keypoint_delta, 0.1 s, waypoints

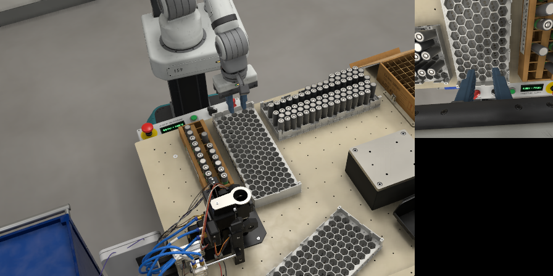R -13 1027 991, 1 100 0, -94 1 -34, 26. Camera 1144, -7 76 65, 100 9 0

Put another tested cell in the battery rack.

R435500466499501500499500500
